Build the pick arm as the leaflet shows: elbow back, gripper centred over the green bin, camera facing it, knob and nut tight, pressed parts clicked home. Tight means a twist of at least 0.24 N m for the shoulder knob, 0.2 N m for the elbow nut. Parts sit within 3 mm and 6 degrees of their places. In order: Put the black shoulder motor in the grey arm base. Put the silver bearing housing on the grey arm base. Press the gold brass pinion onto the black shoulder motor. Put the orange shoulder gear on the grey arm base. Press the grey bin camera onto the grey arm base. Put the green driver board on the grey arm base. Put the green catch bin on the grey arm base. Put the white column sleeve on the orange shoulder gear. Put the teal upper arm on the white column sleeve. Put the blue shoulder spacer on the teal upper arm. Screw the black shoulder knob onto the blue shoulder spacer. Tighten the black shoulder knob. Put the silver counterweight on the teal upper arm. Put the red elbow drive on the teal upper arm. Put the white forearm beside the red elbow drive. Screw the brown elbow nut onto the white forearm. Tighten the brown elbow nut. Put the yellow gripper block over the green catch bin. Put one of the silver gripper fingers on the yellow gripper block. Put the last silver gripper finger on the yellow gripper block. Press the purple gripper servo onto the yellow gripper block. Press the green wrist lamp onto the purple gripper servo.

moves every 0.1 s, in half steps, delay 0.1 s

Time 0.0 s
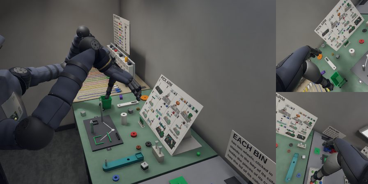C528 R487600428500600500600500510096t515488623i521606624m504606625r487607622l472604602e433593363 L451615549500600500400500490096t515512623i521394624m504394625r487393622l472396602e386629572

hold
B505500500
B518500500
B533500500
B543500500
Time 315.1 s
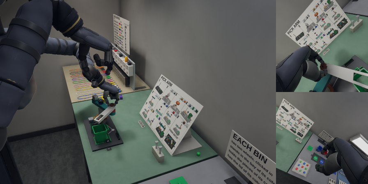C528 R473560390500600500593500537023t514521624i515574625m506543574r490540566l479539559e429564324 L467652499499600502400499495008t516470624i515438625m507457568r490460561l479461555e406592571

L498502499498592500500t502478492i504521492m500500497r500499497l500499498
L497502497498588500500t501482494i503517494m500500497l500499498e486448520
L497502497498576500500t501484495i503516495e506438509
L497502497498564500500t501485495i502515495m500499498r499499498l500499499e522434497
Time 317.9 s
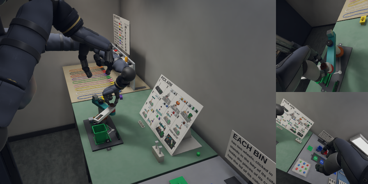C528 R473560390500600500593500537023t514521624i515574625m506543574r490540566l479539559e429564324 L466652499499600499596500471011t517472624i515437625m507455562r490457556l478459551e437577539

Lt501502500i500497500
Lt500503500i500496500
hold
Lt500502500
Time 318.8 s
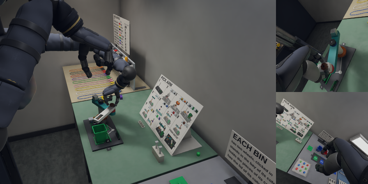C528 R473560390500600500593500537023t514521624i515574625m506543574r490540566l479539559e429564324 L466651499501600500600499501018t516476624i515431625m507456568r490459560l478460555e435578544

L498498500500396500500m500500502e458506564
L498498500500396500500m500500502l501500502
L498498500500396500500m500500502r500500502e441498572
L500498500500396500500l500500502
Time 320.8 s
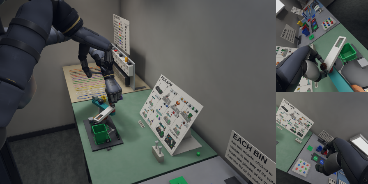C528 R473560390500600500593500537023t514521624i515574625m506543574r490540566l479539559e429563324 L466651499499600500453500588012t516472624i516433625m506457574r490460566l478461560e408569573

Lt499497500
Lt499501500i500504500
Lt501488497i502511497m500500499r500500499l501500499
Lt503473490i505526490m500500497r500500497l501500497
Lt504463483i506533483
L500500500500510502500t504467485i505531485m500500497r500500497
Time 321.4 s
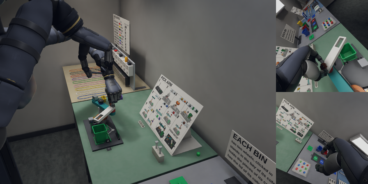C528 R473560390500600500593500537023t514521624i515574625m506543574r490540566l479539559e429563324 L467651499499600500453500588007t515469624i518437625m506456572r490460564l479461557e408569573

L500500500500538502500m500500497r500500497l501500498
L500500500500560500500t506469486i504530486m500500497l501500498
L500500500500576500500t504471488i505528488m500500497r500500497l500500498
L500502502500586500500t503473490i505525490m500500497r500500497l500500498
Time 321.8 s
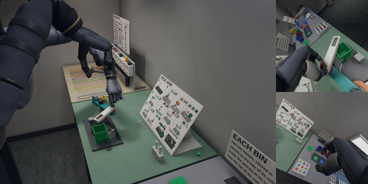C528 R473560390500600500593500537023t514521624i515574625m506543574r490540566l479539559e429563324 L466651499499600501483499599007t516469624i515437625m506456568r490460561l479461555e411576570

L500502502500592500500t502476491i504522491m500500497l500500498e555522454
L498502500500594500500t502478492i502521492m500500497r500499498l500499498
L496502501500596500500t505478492m500500497l500499498e562506440
L499502502500596500500t505477492m500499498r500499498
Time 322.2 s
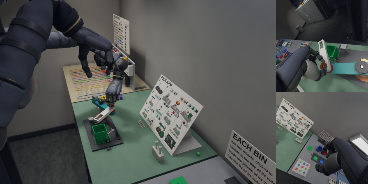C528 R473560390500600500593500537023t514521624i515574625m506543574r490540566l479539559e429564324 L466651499500600500558500582008t515469624i517437625m507456564r491460558l479460552e423579559

L499502502502594500500t504478492r499499499l500499499
L498502500502594500500i502520493m500499499r499499499l500499499e550496435
L500502500502594500500
L500502502502594500500e538490442
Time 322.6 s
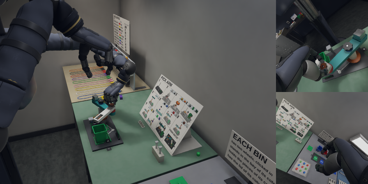C528 R474560390500600500593500537023t514521624i515574625m506543574r490540566l479539559e429564324 L467651499500600500595500532008t517470624i516437625m506455563r490459557l478459551e433579546

L500502502502594500500r500498499
L502502501502594500500e521484460
L502502501502594500500t500479493
L502502501501592498500e511478479
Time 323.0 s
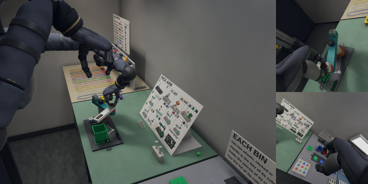C528 R473560390500600500593500537023t514521624i515574625m506543574r490540566l479539559e429564324 L467651499500600500593499462008t518469624i515436625m507455563r490457556l478459551e438576537

L500502502502568500500
L500502502502532500500
Lt500479493i503519493
hold
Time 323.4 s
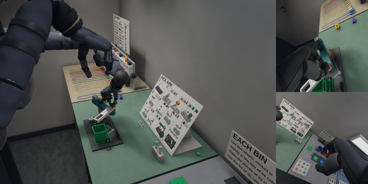C528 R473560390500600500593500537023t514521624i515574625m506543574r490540566l479539559e429564324 L467651499501600500570500429008t517469624i515436625m507455563r490457556l478459551e439573535

Lt500481494i503518494
Lt500490498i501509498
Lt501500500i500499500
Lt501501500i500498500
Lt500503500i500497500
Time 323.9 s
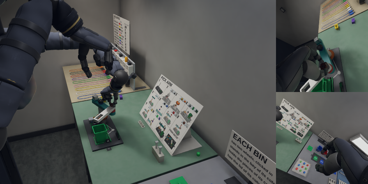C528 R473560390500600500593500537023t514521624i515574625m506543574r490540566l479539559e429564324 L467651499501600501570500429011t517471624i515435625m507455563r490457556l478459551e439573535

Lt500503500i500497500
L500500500t500504500i500497500
Lm500501502r500501502l500501501
Lt499503500m500501506r500502504l500501503
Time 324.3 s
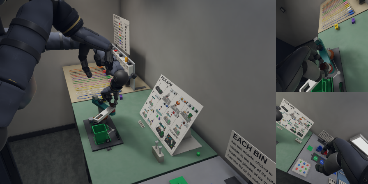C528 R473560390500600500593500537023t514521624i515574625m506543574r490540566l479539559e429564324 L467652499501600501570499429016t517475624i515431625m507455563r490457556l478459551e439574535

Li500499500m500500507r500501503
Lt498501500m500500506r500501506l501501505
L500498500500476500500m500500502r500501505
L500494500500438500500m500500502r500500504l500500503e493510512
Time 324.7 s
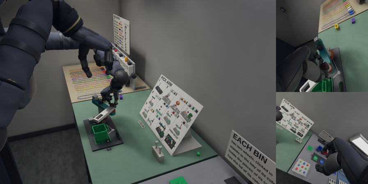C528 R473560390500600500593500537023t514521624i515574625m506543574r490540566l479539559e429564324 L467652499501600501575499434018t515477624i515430625m507456570r490459563l479460556e439574536

L500494502498414500500m500500502r500500502l500500502
L500496500498410500500r500500502l500500502e488514526
L498500500500410500500m500500502l501501502
L500498500500410500500m500500502
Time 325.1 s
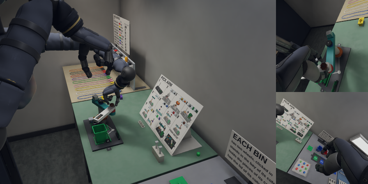C528 R473560390500600500593500537023t514521624i515574625m506543574r490540566l479539559e429564324 L467651499501600501599499486018t515477624i515430625m507456572r490459565l478460558e436577541

L498498500498410500500e469508551
L498500500498410500500m500500502
L498500500498408499500e457502562
L498500500498408499500
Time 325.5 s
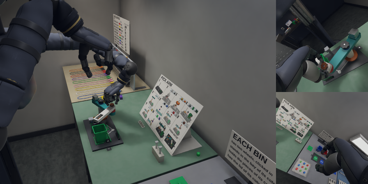C528 R473560390500600500593500537023t514521624i515574625m506543574r490540566l479539559e429564324 L467651499500600501585500553018t515477624i515430625m507456574r490459566l479461559e429579553

L498498500500410500500
L498500500500410500500e441494561
L500502498498410499500
L500506498498410499500e440488551
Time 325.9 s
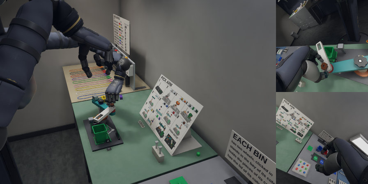C528 R473560390500600500593500537023t514521624i515574625m506543574r490540566l479539559e429564324 L467651499499600501531499595018t515477624i515430625m507456574r490459566l479461559e417578566

L498508499500434498500
L498502499500470498500
hold
hold
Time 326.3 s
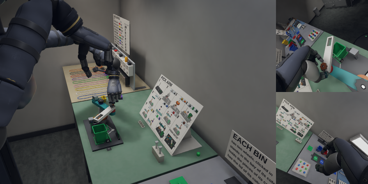C528 R473560390500600500593500537023t514521624i515574625m506543574r490540566l479539559e429564324 L467651499499600500492500600018t515477624i515430625m507456574r490459566l479461559e411577570

Lt500499500
Lt500495500i500504500
hold
Lt500495500i500504500
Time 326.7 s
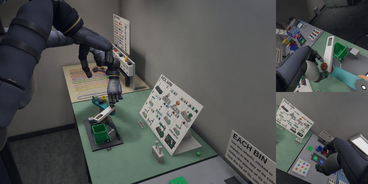C528 R473560390500600500593500537023t514521624i515574625m506543574r490540566l479539559e429564324 L467651499500600500493500600013t515473624i515433625m507456574r490459566l479461559e411577570

Lt500496500i500504500
Lt500500499i500502500
Lt501489497i502509497m500500499r500500499l500500499
Lt502477492i503521492m500500497r500500497l500500498
Lt503467486i505530486l501500497
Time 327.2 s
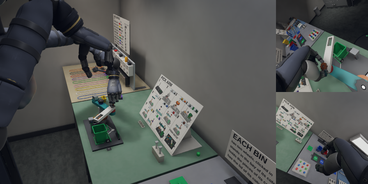C528 R473560390500600500593500537023t514521624i515574625m506543574r490540566l479539559e429564324 L467652499500600500493500600009t515471624i516436625m507456574r490460565l479461559e411577570

L500500500500524500500t504464484i506532485m500500497r500500497
L500500500500562500500t504465484m500500497r500500497l501499497e536512471
L500500498500584500500m500500497
L500500498500590500500t504468486i506531486m500500497r500500497l500500498
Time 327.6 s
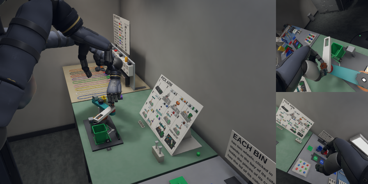C528 R473560390500600500593500537023t514521624i515574625m506543574r490540566l479539559e429564324 L467652499500600500523500597007t515469624i515437625m507456570r490460561l479461555e418579565

L500500500500590500500t503471488i505528488m500500497r500500497l500500498e560502441
L500500500500590500500t503473490i505525490m500500497l500500498
L500500500502590500500t502476491i504523491m500500497r500499497l500499498
L500502500502590500500t502478492i503521492m500500497e545498438
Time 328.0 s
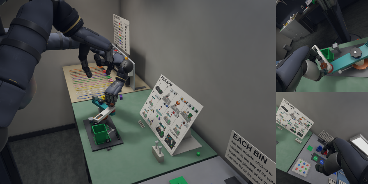C528 R473560390500600500593500537023t514521624i515574625m506543574r490540566l479539559e429564324 L467652499500600499579500561008t515469624i516437625m507456566r490460558l479460553e429580552

L500502500502590500500t502479493i503520493l500499499
L500500500502590500500t502480493i502519493m500499498r499499499l500499499e536488444
L500500500502590500500t502479493i502520493
L499502502502590500500t502478492i502521492r499498499l500499499
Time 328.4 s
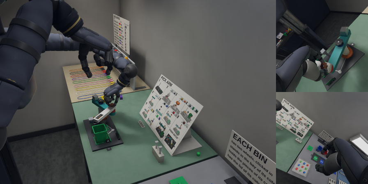C528 R473560390500600500593500537023t514521624i515574625m506543574r490540566l479539559e429564324 L467652499500600499600500497008t516469624i516436625m507456563r490458556l478459551e437578540

L498502500502590500500t502477492i503522492e519482467
L500502500502590500500
L500500500502566500500
L498500500500530500500
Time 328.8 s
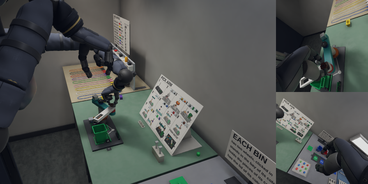C528 R473560390500600500593500537023t514521624i515574625m506543574r490540566l479539559e430564324 L467652499500600500577500436008t516469624i515436625m507455563r489457556l478458551e439575535

hold
hold
Lt500479493i503520493
Lt500490497i502510497
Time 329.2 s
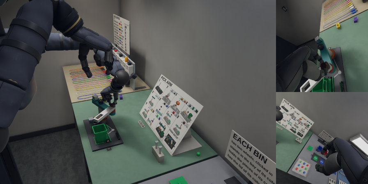C528 R473560390500600500593500537023t514521624i515574625m506543574r490540566l479539559e430564324 L467652499500600500572500431009t517470624i515436625m507455563r489457556l478458551e439574536

Lt500501500i500499500
Lt500502500i500498500
Lt500502500i500497500
Lt500503500i500497500
Lt500503500i500497500
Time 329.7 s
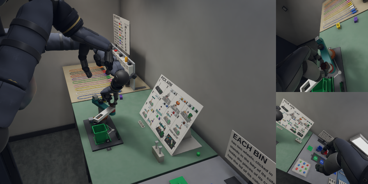C528 R473560390500600500593500537023t514521624i515574625m506543574r490540566l479539559e430564324 L467652499500600500573500431013t517473624i515433625m507455563r489457556l478458551e439575536

L500500500i500499500
Lt499503500i500499500m500501505r500501502l500501501
L502498500500476500500i500499500m500501506r500502506l501502505
L502494500500440500500i500498500m499500506r500501504l500502504e494506510
L502494501500416500500m499500506r501503504l501502506
